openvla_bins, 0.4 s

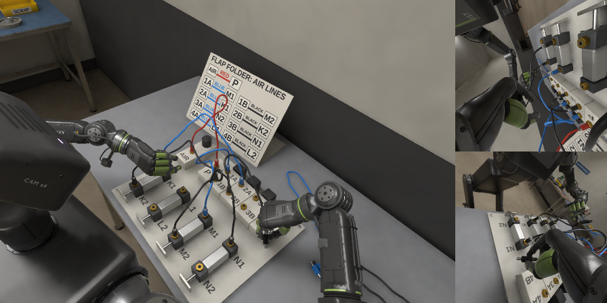R 103 228 775, -15 67 73, -98 -18 -3, 1, tips 12 35 123, 17 56 125, 6 45 62, -10 42 56, -22 42 51. L -154 34 851, 85 2 53, -37 -68 63, 11, tips 15 -28 124, 15 -66 125, 6 -43 74, -10 -40 66, -21 -39 60. Base. Camera 826, 6 -70 -71

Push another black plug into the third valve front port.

123 91 142 182 128 122 0 128 128 128 128 128 128 128 128 128 128 128 128 128 128 128 128 128 128 128 128 128 30 128 128 128 128 128 128 128 128 128 128 128 128 128 128 128 128 128 128
